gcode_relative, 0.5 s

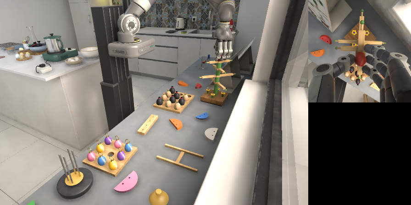R 590 214 1108, 0 0 -100, 64 -77 -1, 23, tips 0 -22 175, 30 18 177, 0 24 179, -30 18 177. Base. Camera 839 -1044 1451, -45 76 -48, 87 49 -3

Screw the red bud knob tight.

G91 G1 X1.7 Y1.4 Z-0.6 A-0.2 B0.2 C-56.5 S8.4
